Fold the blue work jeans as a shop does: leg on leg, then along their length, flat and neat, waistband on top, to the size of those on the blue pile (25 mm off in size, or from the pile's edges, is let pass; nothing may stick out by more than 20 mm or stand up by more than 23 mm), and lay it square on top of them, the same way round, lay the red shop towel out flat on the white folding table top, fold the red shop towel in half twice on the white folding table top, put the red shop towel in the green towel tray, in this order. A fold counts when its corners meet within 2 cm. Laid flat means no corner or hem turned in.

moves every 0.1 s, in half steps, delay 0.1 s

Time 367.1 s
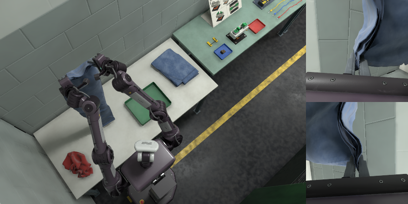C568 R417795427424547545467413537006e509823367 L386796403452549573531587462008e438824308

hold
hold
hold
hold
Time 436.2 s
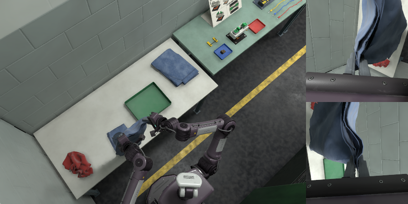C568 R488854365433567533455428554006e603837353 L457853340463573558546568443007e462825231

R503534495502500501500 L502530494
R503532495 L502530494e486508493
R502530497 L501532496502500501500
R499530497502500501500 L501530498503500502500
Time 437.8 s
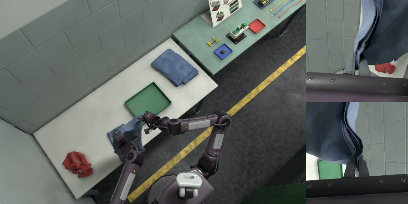C568 R479879376432564535457426551006e599845362 L447877352462570561544572445007e453831238

R481522521 L484518520503500502500
R481518521 L483518522
R482518519502500501500 L481520521e494506523
R482520519 L482520519
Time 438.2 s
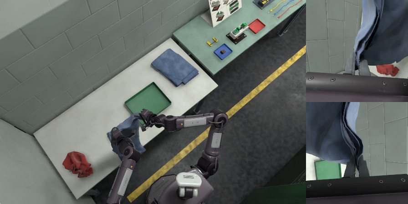C568 R474884382431563535457425551006e596848364 L443882357461569561543573446007e451833242

R483518522 L484516520503500499500
R482518524502500501500e479506505 L484518520
R482518524 L483516522503500502500
R483520522502500501500 L481518521
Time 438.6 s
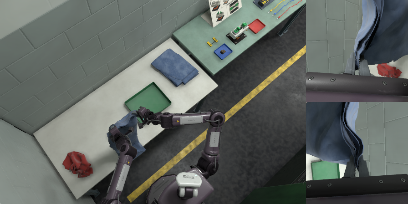C568 R469889388431563536457425550006e592849366 L438887363461568562543573447007e450835247

R482522524 L482518519
R483522522502500501500 L483520518
R485520519 L479520517502500501500
R486522517503502502500 L482522516503500502500e495512521
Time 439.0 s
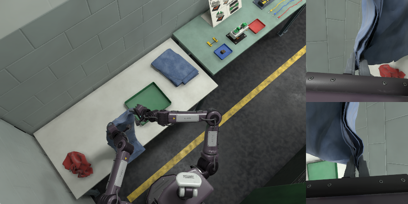C568 R464895394431562536458424549006e588852368 L433893369460567562542574447007e448838252

R485524514 L485522514505500503500
R488526514503500502500 L488522514505500503500
R488524514504500505500 L487524515503500502500
R490524515 L489526517503500502500
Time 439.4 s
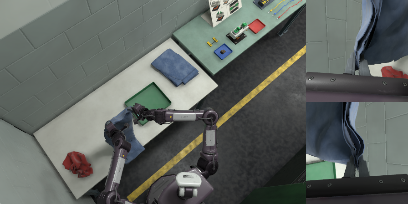C568 R461900398430561538459423548006e585854370 L429898373459566563541575449007e447840255

R488524514503500502500e482510505 L489526517505500503500
R487524515 L487524515505500503500e481534521
R487524515503500502500 L484524513505500503500
R487526513503500502500 L482522512
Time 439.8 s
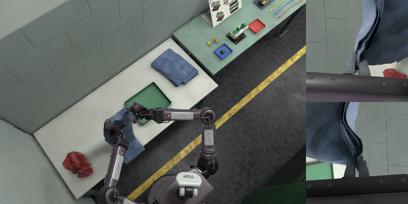C568 R458906402429559539461421547006e583857371 L427905377458563565540577450007e445845259

R487524513503500502500 L485522514505500503500
R488524514505500503500 L486524517
R489524517 L487526515505500503500
R490524518502500504500 L487526515505500503500
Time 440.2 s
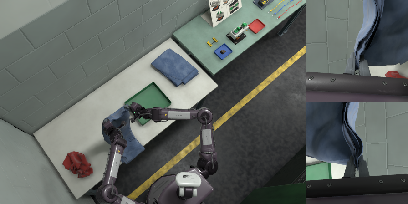C568 R454912406428557540462419545006e580860372 L422911381457561566538579452007e443849262

R489524517502500504500 L487524515
R488526518503500502500 L485524514505500503500
R489524517503500502500e474514502 L488522511e487536515
R494514508503500502500 L492514504
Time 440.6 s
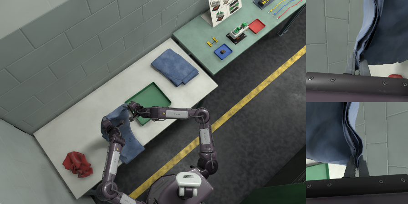C568 R451919411427555541463418544006e577864374 L419917386455559568537581454007e442854266

hold
hold
hold
hold
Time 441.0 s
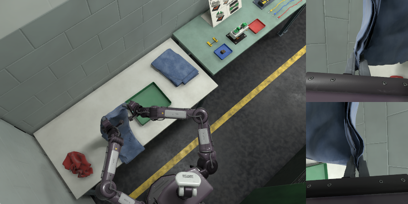C568 R450921412426554541464417543006e576865374 L418919387455558568537581455007e441857267

hold
hold
R500500500
hold
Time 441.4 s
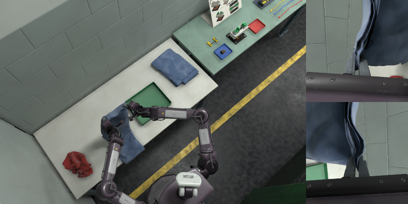C568 R450921412426554541464417543006e575865374 L418919387455558568537581455007e441857267

hold
hold
hold
hold
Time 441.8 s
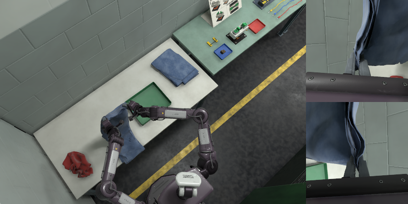C568 R450921412426554541464417543006e575865374 L418919387455558568537581455007e441857267

hold
hold
hold
hold
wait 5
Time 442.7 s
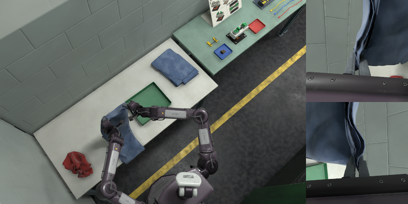C568 R450921412426554541464417543006e575865374 L418919387455558568537581455007e441857267

R504496498
hold
R502496497e491510499 L502494497e501512503
Re492514497 Le502518501
R502496497e493516496 L501494496502500501500e504520501
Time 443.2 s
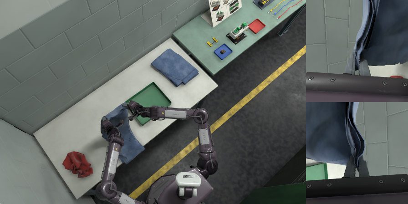C568 R450921412426554541464417543006e576866374 L418919387455558568537581455007e441857267

Re493518496 Le506520502
R502494497e493522496 Le506524502
Re493524496 Le506526502
Re492526494 Le508528503
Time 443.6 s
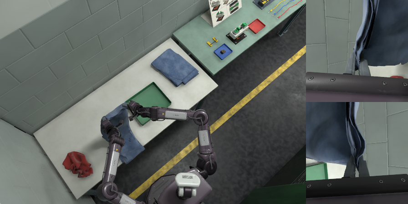C568 R450921412426554541464417543006e576870372 L418919387455558568536582455007e442863265

Re493528493 Le508530503
Re493528493 Le508530503
Re492528494 Le508530503
Re490528493 Le509530504
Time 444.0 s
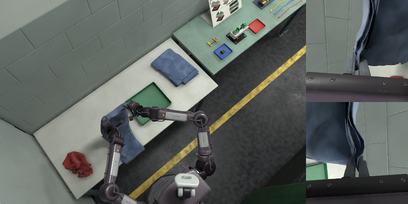C568 R450921412426554541464417543006e577874371 L418919387455558568536582455007e443867265

Re491528492 Le509530504
Re490528493 Le509530504
Re490528493 L502496497e509530504
R502498497e488528492 Le511530505
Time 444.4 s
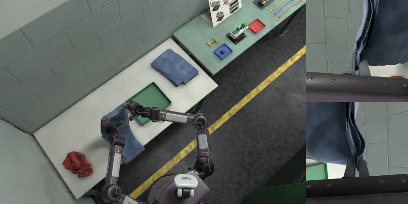C568 R450921412426554541464417543006e577880370 L418919387455558568536582455007e445873264

Re488526492 Le510530507
Re489522495 L501496496e508524506
Re489518495 Le505520506
Re491514496 Le504518508
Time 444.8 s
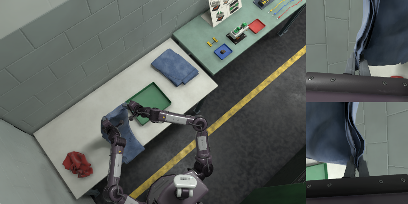C568 R450921412426554541464417543006e576885368 L418919387455558568536582455007e447878264

hold
R502500497 L502498497
hold
hold
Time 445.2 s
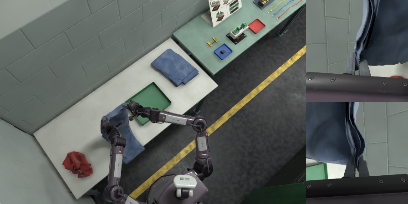C568 R450921412426554541464417543006e576886367 L418919387455558568536582455007e447879264

hold
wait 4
R494510505502500501500 L497510505503500502500
R487524513503502502500 L489524512505500503500
R483532515505502503500 L485532519505500503500
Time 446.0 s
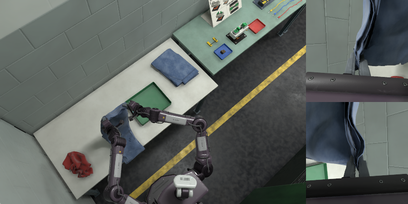C568 R450922413426553541464417543006e575887368 L417920388455557569536582456007e447880264

R483530515 L484530520505500503500
R485528514503500502500 L488526518505500503500
R488526514505500503500 L489524517505502503500
R489524512505500503500 L487524515505500503500
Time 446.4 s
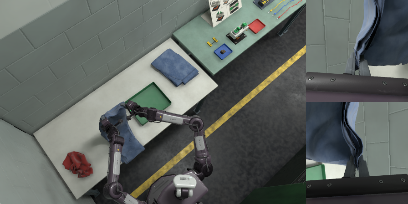C568 R445929417426551543465416541006e572891369 L414928393454554570534584458007e446885268

R488526514505500503500 L485524514505500503500
R487528515 L483526515504500505500
R486530517503500502500 L482526516505500503500
R486528517505500503500 L485526519505500503500
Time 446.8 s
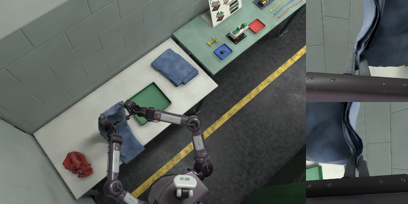C568 R442937421425549544467414538006e567896371 L409935398453551572532586460007e445891272

R487526515504500505500 L486528517507500504500
R488526514504500505500 L488528514507500504500e504526522
R490528510505500503500 L492528509505500503500
R496532502e481520499 L496530502505500503500
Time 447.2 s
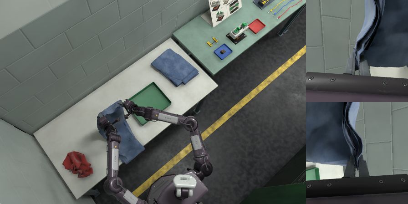C568 R438944426424546546469412536006e564901372 L406942402451548573530588463007e445895276

R502536497503500502500 L501534496
R504536491505500503500 L507536490503500502500
R507538490 L510536490505500503500e483534500
R508536491502500504500 L511536488
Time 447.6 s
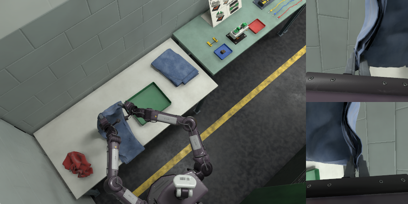C568 R438951426423544546470411534006e564904373 L406949402451546574529589464007e443898276

R508538491504500505500 L509538487503500502500
R508538491 L511538488505500503500
R510538490503500502500 L511538488505500503500
R510538490 L508536488
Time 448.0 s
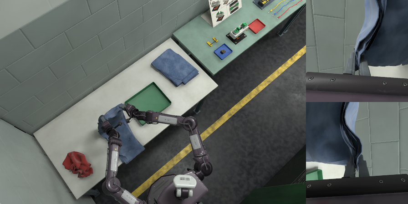C568 R439960424422541547472410533006e565908374 L408958400450543575527590466007e440903274

R509540487503500502500e490520500 L508536488503500502500
R508538488505500503500 L509534487505500503500
R508536488 L508536484e488532499
R510534490503500502500 L505534486502500504500
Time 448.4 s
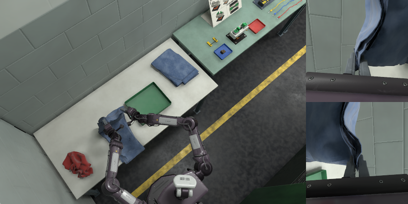C568 R441969422421539548474408530006e566912375 L410967398449541576526591468007e438907274

R510534490e499534504 L506538487502500504500
R512534486503500502500 L510536485505502503500
R512530486504500505500e502534504 L512530482e491528496
R514528483 L515526478503500502500e488532492
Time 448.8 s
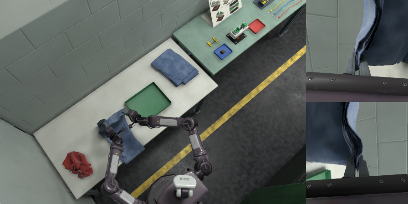C568 R443978420421537549475408529006e567917376 L411976396449538577524592470007e436912273

R516528480502500501500 L516526477
R517526478 L518524476503500502500
R518526476503500502500e509528504 L520524477503500502500
R520526477 L520526477
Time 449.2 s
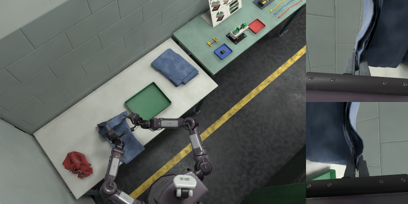C568 R446984416420535549476407528006e569921377 L414982391448536578523593472007e434916270

R519526479e508528503 L520526477502500501500e495526497
R517524478502500501500 L520528475503500502500e492532490
R517522478503500502500 L518526476
R518522476 L518524476
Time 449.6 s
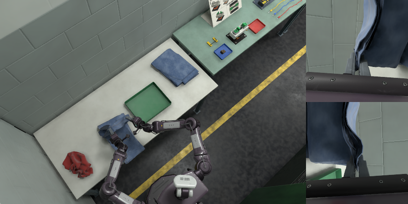C568 R450991411420534550477406526006e573926378 L419989386448535578522594473007e432921268

R522528474e506528502 L520526477502500501500
R520524477e512536501 L523526477503500502500e497524498
R519524479503500502500 L524526475
R518524476 L521526473e498524496
